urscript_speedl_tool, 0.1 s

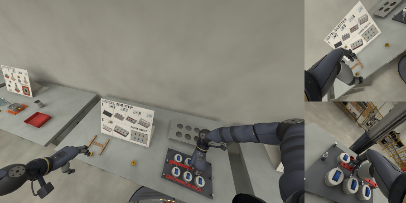R 262 719 137, -8 99 -10, -33 -13 -93, 1, tips 15 39 125, 24 55 125, 7 56 125, -10 43 56, -22 41 51. L -348 553 135, 0 100 0, -40 0 -92, 63, tips 15 -8 124, 24 -86 125, 6 -85 125, -10 -40 66, -22 -39 59. Base. Camera 798, 0 71 70, 100 0 0

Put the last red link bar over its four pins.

speedl(in_tool([0.007, -0.009, 0.051, 0.12, -0.05, 0.03]), a=5) # right
rq_move(255) # right
set_thumb([0.000, 0.000, 0.000]) # right
set_index([0.000, 0.000, 0.000]) # right
set_middle([0.000, 0.000, 0.000]) # right
set_ring([0.000, 0.000, 0.000]) # right
set_little([0.000, 0.000, 0.000]) # right
speedl(in_tool([0.000, 0.000, 0.000, 0.00, 0.00, 0.00]), a=5) # left
rq_move(87) # left
set_thumb([0.000, 0.000, 0.000]) # left
set_index([0.000, 0.000, 0.000]) # left
set_middle([0.000, 0.000, 0.000]) # left
set_ring([0.000, 0.000, 0.000]) # left
set_little([0.000, 0.000, 0.000]) # left
set_base([0.000, 0.000, 0.00])
